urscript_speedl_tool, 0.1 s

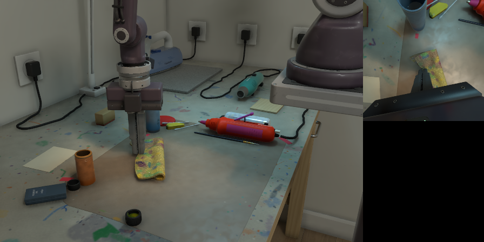R -97 361 716, 0 100 0, 100 0 -4, 2. Camera 381, 0 38 92, 100 1 0

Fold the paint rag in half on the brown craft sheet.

speedl(in_tool([0.000, -0.030, 0.002, 0.00, 0.00, 0.00]), a=5)
rq_move(225)
